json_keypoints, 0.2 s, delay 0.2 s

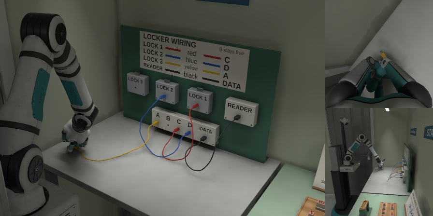R 528 305 35, 23 63 -74, -26 -70 -67, 29, tips 0 20 121, -21 6 83, 12 17 145, -15 21 147, 11 14 100. Base. Camera -394 -711 788, 77 48 -41, 53 -85 1
{"arm": {"points": [500.3, 229.2, 124.0, 534.5, 321.6, 51.4, 522.1, 287.7, 18.7], "thumb": [0.0, 19.8, 121.4], "index": [-20.8, 5.9, 83.1], "middle": [12.0, 17.2, 144.6], "ring": [-15.3, 21.5, 147.0], "little": [11.2, 13.6, 100.2]}, "base": [0.0, 0.0, 0.000]}

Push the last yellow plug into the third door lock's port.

{"arm": {"points": [491.6, 211.1, 147.5, 527.7, 309.1, 80.1, 511.0, 264.0, 36.7], "thumb": [0.0, 27.3, 107.9], "index": [-19.6, 6.4, 91.8], "middle": [19.6, 29.8, 149.2], "ring": [-15.6, 21.7, 147.1], "little": [17.2, 9.3, 95.1]}}
